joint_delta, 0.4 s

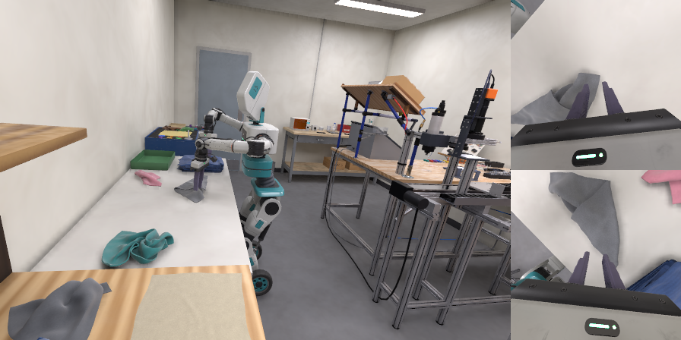R joints 111 18 -95 103 -71 78 45, 390 18 1002, 3 15 -99, 63 -77 -10, 32. L joints 113 71 -115 109 98 -79 9, 435 348 916, 7 -9 -99, 44 90 -4, 32. Torso joints 334. Base. Camera 397 1733 1455, -19 -94 -29, -98 17 9

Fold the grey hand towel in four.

R484374463410493452666500 L489501498503491514425500 T501 B500500500
